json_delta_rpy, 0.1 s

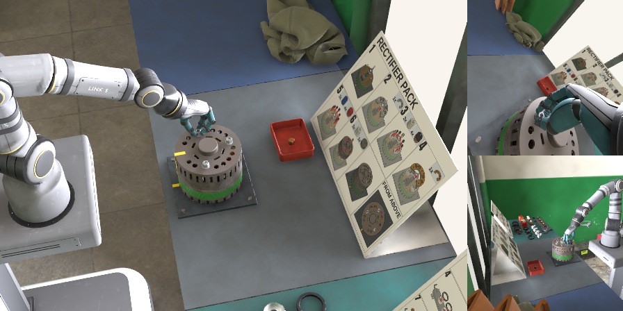R 431 47 132, 0 0 -100, 98 21 0, 5, tips 12 30 104, 20 47 105, 5 49 105. Base. Camera 315 -1001 1279, 12 64 -76, 98 -21 -2

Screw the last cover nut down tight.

{"arm": {"position": {"x": -0.6, "y": 0.0, "z": -1.2}, "rotation": {"roll": 0.0, "pitch": 0.3, "yaw": -2.5}, "grip": 0.00}}
